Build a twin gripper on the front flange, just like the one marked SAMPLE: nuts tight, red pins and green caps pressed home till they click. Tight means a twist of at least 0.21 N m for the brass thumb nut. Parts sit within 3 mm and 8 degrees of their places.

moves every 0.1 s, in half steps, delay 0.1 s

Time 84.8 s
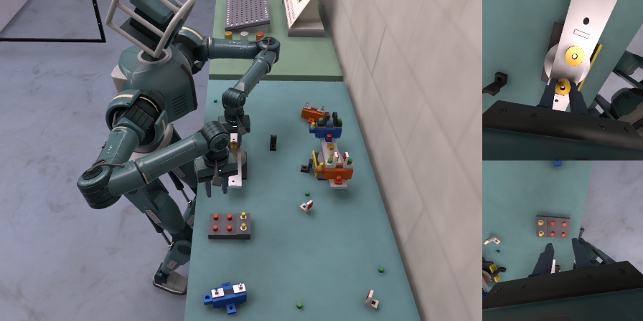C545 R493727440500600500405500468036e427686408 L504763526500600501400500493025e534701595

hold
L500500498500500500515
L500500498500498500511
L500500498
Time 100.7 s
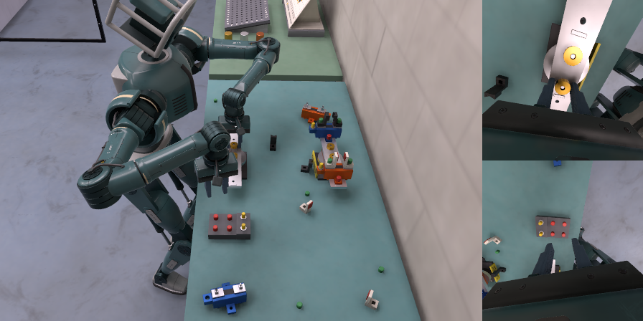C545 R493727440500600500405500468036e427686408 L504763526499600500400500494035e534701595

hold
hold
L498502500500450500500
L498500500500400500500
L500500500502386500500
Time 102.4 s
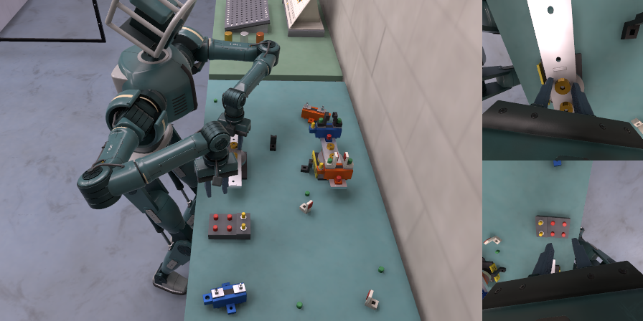C545 R493727440500600500405500468036e427686408 L504763526500600500597500477036e534705595

L500500500500382500500
L500500500500382500500
L500500500500382500500
L500500500500382498500
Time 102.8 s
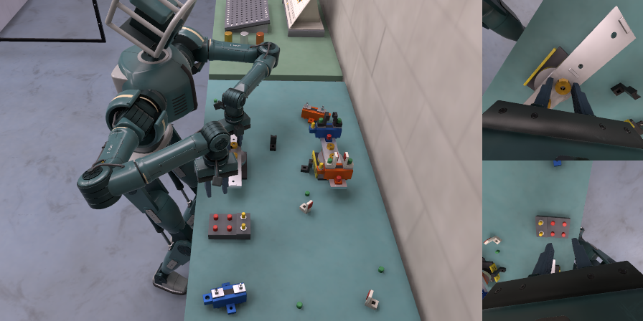C545 R493727440500600500405500468036e427686408 L504763526499600500579500561036e534706595

L500500500502384500500
L500500500502384500500
L500500500500382500500
L500500500500384500500
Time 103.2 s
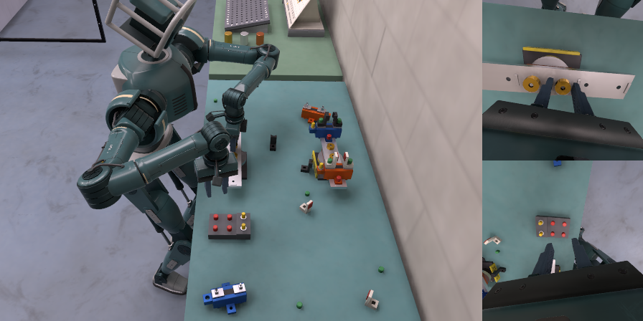C545 R493727440500600500405500468036e427686408 L504763526499600501501499600036e533709595

L500500500502390500500
L500500500502432500500
L500500500500478500500
hold
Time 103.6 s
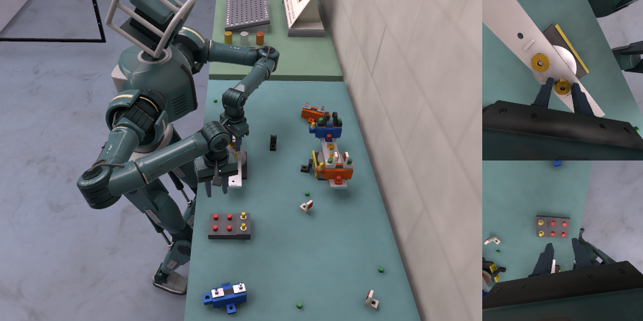C545 R493727440500600500405500468036e427686408 L504763526499600501433499574036e533711595

hold
L500500500500500500464
hold
hold
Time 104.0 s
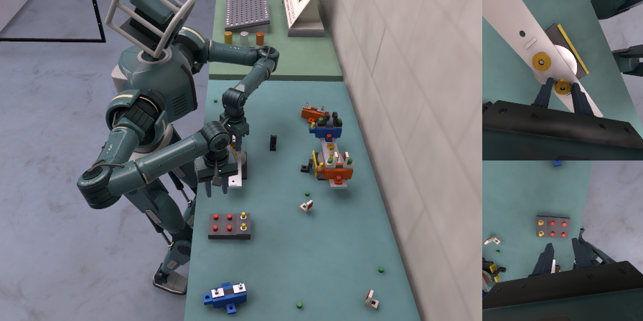C545 R493727440500600500405500468036e427686408 L504763526499600500432499574032e533711595

hold
hold
hold
L500500500500550500500e502486500
L500500500500600500500
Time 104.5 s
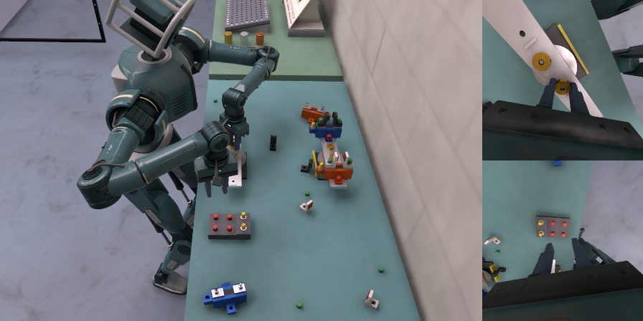C545 R493727440500600500405500468036e427686408 L504763526499600500437499577026e533711595

L500500500500616500500
L500500500498616500500
L500500500498616500500
L500500500498618500500
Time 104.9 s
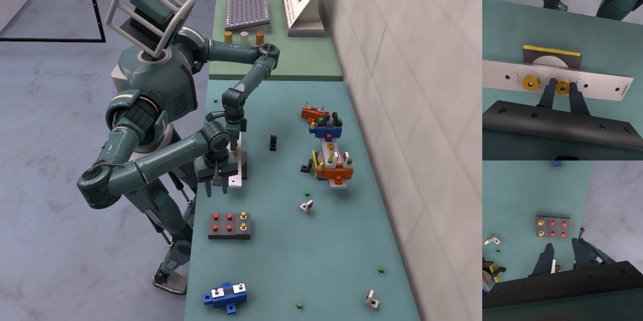C545 R493727440500600500405500468036e427686408 L504763526500600501519499598026e533708595

L500500498500618500500
L500500498500616500500
L500500498498618502500
L500500498498618502500e500490500
